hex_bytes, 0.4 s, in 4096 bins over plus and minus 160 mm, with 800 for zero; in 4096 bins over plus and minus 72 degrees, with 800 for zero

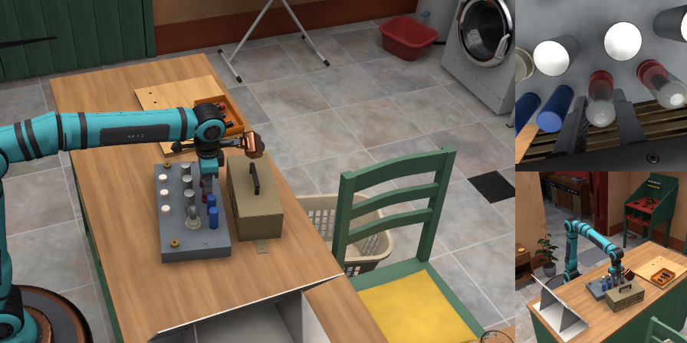R -80 1201 1249, 0 100 0, -18 0 98, 26. Base. Camera 1312, 4 67 74, 100 -5 0

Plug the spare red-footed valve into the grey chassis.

80680D873800800800DCE800800800
